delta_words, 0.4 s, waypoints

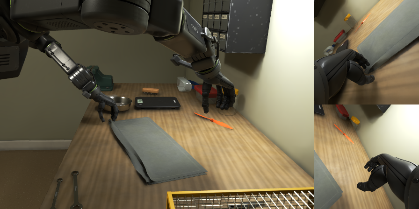R 163 236 721, 1 100 1, 77 -1 64, 44, tips 13 11 104, 18 68 105, 3 67 105, -11 68 102, -23 69 92. L -188 403 1040, 1 100 1, -92 2 -39, 29, tips 13 -19 104, 18 -60 106, 3 -60 105, -11 -60 103, -23 -62 91. Camera 426, 1 31 95, 100 -3 0

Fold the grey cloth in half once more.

R left 39 down 25 away 60 ccw 18 close 1t500500500i500500500m500500500r500500500l500500500 L left 7 up 32 near 15 cw 6 open 7t500504500i500497500m500497500r500496500l500497500
